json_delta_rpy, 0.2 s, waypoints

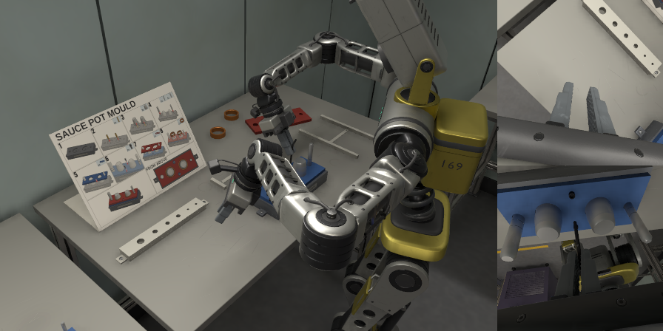R 349 -50 157, -49 12 -86, -23 -97 0, 5. L 418 302 184, 46 10 -88, 21 -98 0, 20. Base. Camera 76 1055 944, 28 -75 -60, -94 -35 1

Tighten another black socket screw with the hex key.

{"right": {"position": {"x": -26.1, "y": 11.3, "z": 4.9}, "rotation": {"roll": -0.1, "pitch": 0.5, "yaw": 7.5}, "grip": 0.00}, "left": {"position": {"x": 0.0, "y": 0.0, "z": 0.2}}}
